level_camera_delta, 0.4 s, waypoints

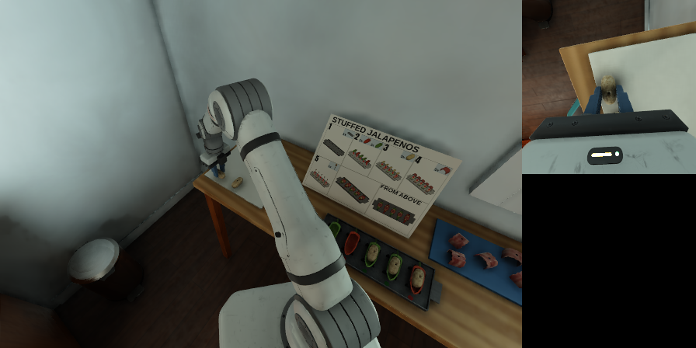R -173 702 633, 0 100 0, 64 0 77, 26. Base. Head -9 48. Camera 1568, 0 75 66, 100 0 0

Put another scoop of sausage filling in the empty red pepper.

R559454467500520499496 B500500500
